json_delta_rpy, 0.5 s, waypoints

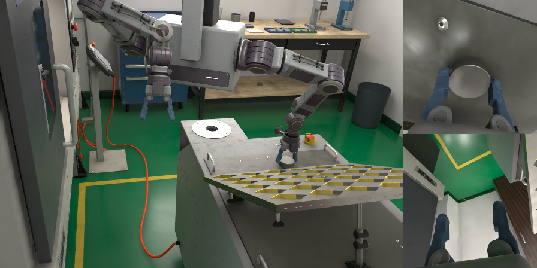R 329 -34 1243, 45 13 -88, -31 95 -2, 72. L -128 382 908, 0 0 -100, -47 88 -1, 63. Base. Camera 1287 310 1738, -86 -19 -47, -24 97 6

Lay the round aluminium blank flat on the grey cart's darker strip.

{"right": {"position": {"x": 0.0, "y": 0.1, "z": -0.1}, "rotation": {"roll": -0.1, "pitch": 0.0, "yaw": 0.0}}, "left": {"position": {"x": 0.0, "y": 1.3, "z": 0.9}, "grip": 1.00}}
